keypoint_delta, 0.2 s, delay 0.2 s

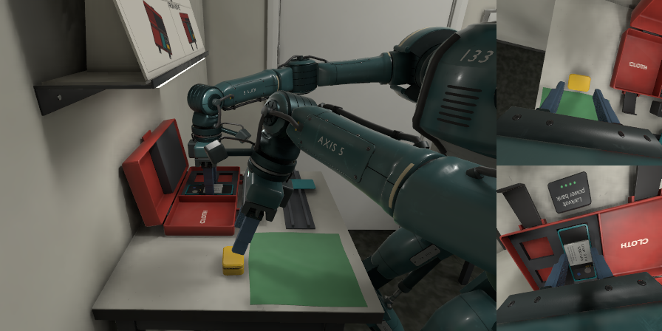R -94 351 657, 0 100 0, -2 0 -100, 43. L -15 309 409, -34 94 1, 2 0 100, 54. Base. Camera 378, 0 42 91, 100 1 0

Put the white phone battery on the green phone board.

R500501500500500515500500485 B500500500
